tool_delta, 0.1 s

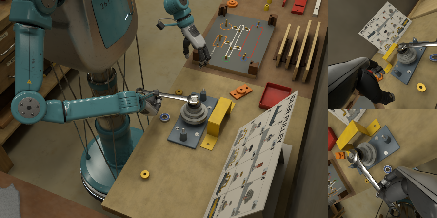R -66 925 904, 26 16 95, 17 96 -20, 0, tips 16 41 123, 23 56 125, 6 52 125. L 80 887 1042, 0 100 0, -73 0 69, 58, tips 15 -10 125, 24 -83 125, 6 -83 125. Base. Camera 1899, -3 74 67, 100 4 0

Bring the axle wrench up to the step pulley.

R503504478503486496500t503546468i493468480m498476483 L501499500500500500501i500500500m500501500 B500500500
